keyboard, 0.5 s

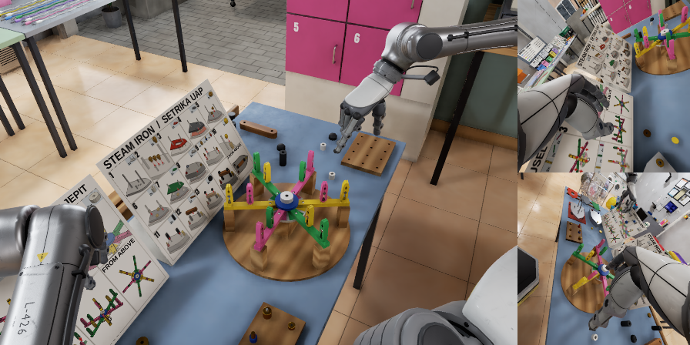R 220 560 755, 0 100 0, -87 0 -49, 74, tips 9 -10 133, 16 113 134, 7 47 80, -11 43 71. L -288 560 405, 0 100 0, 7 0 -100, 32, tips 15 -27 134, 25 -75 135, 7 -75 135, -11 -44 71. Base. Camera 804, -1 66 76, 100 2 0

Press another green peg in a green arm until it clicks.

R> d10 r1 w18 x1 L> x1
